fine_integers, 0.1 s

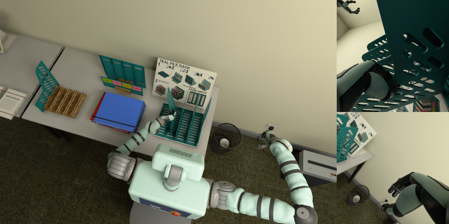R 394 -420 384, 0 0 -100, 100 0 0, 27, tips 12 20 105, 18 59 105, 3 59 105. L 534 107 135, 90 -2 -44, -18 89 -42, 0, tips 4 -34 103, 18 -42 105, 2 -44 106. Base. Camera -137 20 1523, 43 7 -90, 27 -96 5
39429,-42039,38404,22206,22211,-3,2657,1210,1972,10461,1775,5883,10541,349,5895,10515,53449,10744,13548,-4632,19871,-3236,0,422,-3353,10256,1772,-4170,10537,221,-4428,10622,0,0,0

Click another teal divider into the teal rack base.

39408,-42057,38429,22206,22211,-6,2661,1222,1945,10463,1769,5898,10577,352,5915,10590,53384,10664,13425,-4615,19925,-3229,0,391,-3198,10273,1772,-4270,10537,230,-4634,10634,0,5,1
